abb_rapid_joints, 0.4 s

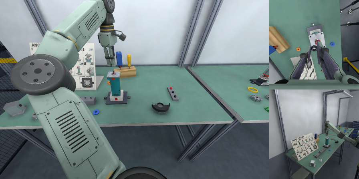R joints -60 120 77 64 66 114 82, 731 210 260, 0 0 -100, -100 8 0, 18. Torso joints 621. Base. Head 9 39. Camera 240 13 482, 77 12 -63, 15 -99 0
MoveAbsJ [-60.0,120.3,76.6,63.6,66.4,113.9,82.2], vmax, fine, tool0;
g_MoveTo 18.0;
Set_torso [620.7];
Set_base [0.0,0.0,0.0];
Set_head [8.5,38.9];

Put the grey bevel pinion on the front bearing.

MoveAbsJ [-64.0,119.4,74.7,70.5,65.1,112.5,79.5], vmax, fine, tool0;
g_MoveTo 0.0;
Set_base [0.2,-0.1,0.0];
